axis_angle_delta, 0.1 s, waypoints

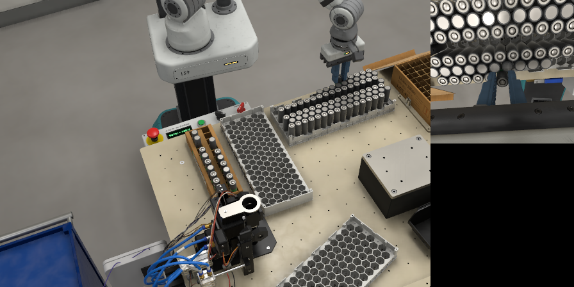R 433 381 87, 0 0 -100, 14 -99 0, 17. Camera 1484 -107 1144, -65 6 -76, 21 97 -9

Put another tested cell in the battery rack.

position: 0.0 0.0 -0.5; rotation: -0.06 0.19 -0.98 0.5; gripper: 1.2
